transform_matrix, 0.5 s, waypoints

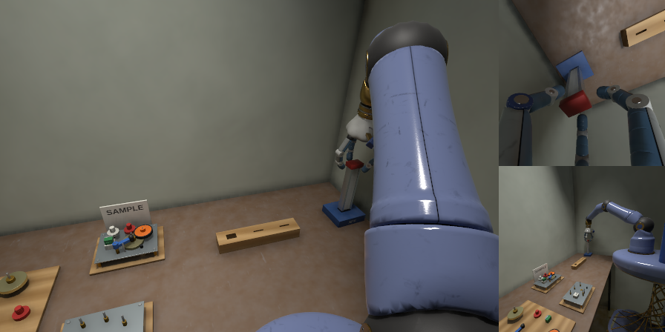R 643 -199 201, 8 6 -100, 66 75 9, 55, tips 0 -37 146, 29 17 146, -29 18 146. Base. Camera -32 152 586, 87 -7 -50, -7 -100 2
matrix: -0.750 0.656 0.078 0.643 0.661 0.748 0.057 -0.199 -0.021 0.094 -0.995 0.201; gripper: 0.055; thumb: 0.000 -0.037 0.146; index: 0.029 0.017 0.146; middle: -0.029 0.018 0.146
base: 0.000 0.000 0.000

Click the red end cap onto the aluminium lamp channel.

matrix: -0.750 0.656 0.078 0.643 0.661 0.749 0.057 -0.199 -0.021 0.094 -0.995 0.212; thumb: 0.000 -0.036 0.146; index: 0.030 0.018 0.146; middle: -0.031 0.018 0.147
